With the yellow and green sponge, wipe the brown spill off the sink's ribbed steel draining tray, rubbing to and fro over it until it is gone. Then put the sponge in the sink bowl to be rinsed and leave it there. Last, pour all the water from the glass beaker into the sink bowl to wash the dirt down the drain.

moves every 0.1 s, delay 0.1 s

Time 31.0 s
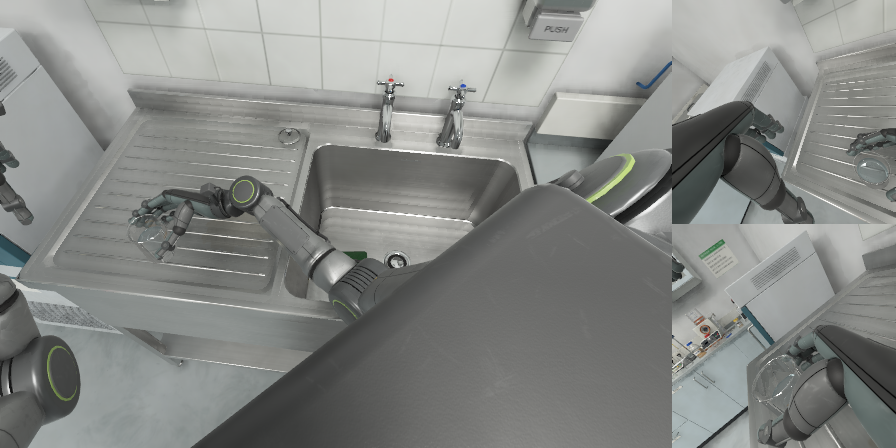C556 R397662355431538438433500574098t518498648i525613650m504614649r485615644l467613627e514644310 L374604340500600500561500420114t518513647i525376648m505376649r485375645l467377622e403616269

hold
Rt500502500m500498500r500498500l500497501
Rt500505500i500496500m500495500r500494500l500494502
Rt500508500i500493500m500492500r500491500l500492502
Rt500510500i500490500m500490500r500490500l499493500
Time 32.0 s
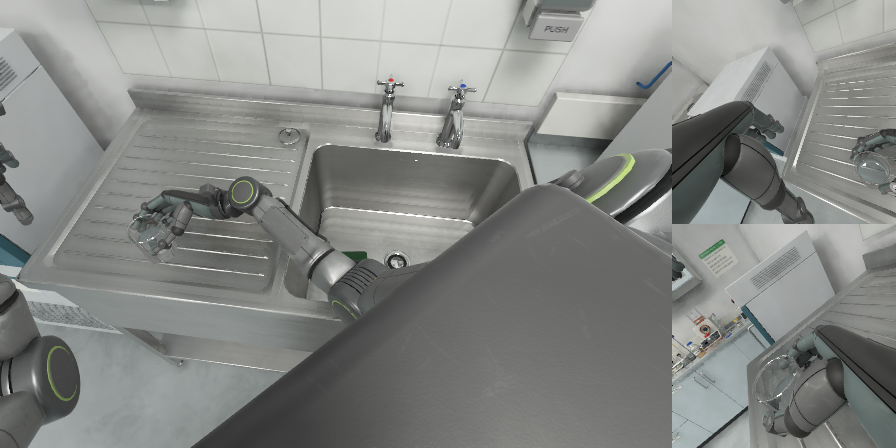C556 R397662355431538438433500574064t518514648i525595650m504596649r485595645l467593630e513644309 L374604340500600500561500420114t518513647i525376648m505376649r485375645l467377622e403616268

Rt500508499i500498499m500498499r500499500l500501500
Rt501519498i500495499m500494499r501498500
Rt501528496i500492498m500492499
Rt501525497i500490499
Rt501526496i500487498m501490499r500496499l500498500
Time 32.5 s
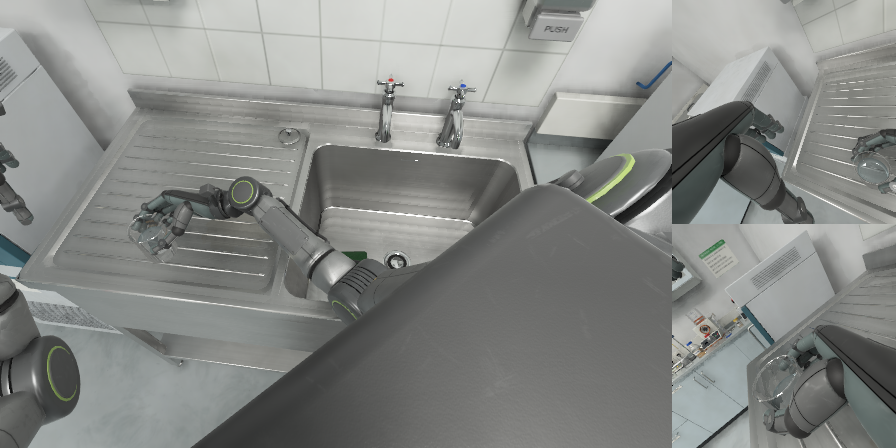C556 R397663355431538438433500574062t519516648i525593649m504597649r485595645l467593630e513644309 L374604340500600500561500420114t518513647i525376648m505376649r485375645l467377622e403616268

Rl500497500
R501498499i499487498
R501492499
R503484500500501501500
R513473503500503501500
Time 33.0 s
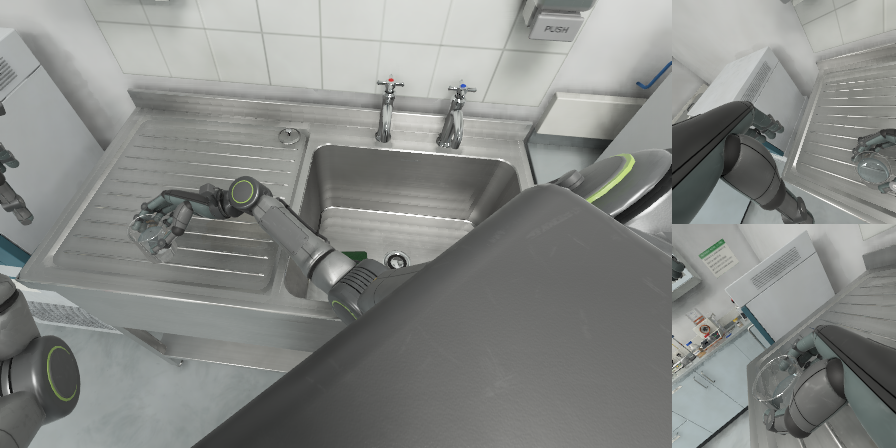C556 R397662355431538438433500574061t519516648i525593649m505596649r485595644l467591630e513644309 L374604340500600500561500420114t518513647i525376648m505376649r485375645l467377622e403616268

R527467506500506501500
R547472511500511500500
R562481514500515500500
R572490517500517500500
R576495518500518501500
